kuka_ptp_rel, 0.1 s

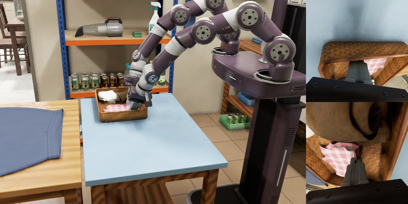R joints 12 32 71 43 50 30 -149, 531 -204 836, 30 33 -89, -95 0 -31, 2. L joints -29 47 54 40 33 17 -95, 535 -110 834, 30 -34 -89, 95 0 31, 3. Torso joints 752. Base. Camera 756 1064 1398, -24 -89 -40, -97 25 3

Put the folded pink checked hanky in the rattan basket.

R: GRIP(11.4)
L: PTP_REL {A1 -0.05, A2 -0.08, A3 0.05, A4 0.09, A5 -0.01, A6 -0.04, A7 0.05}
L: GRIP(11.0)
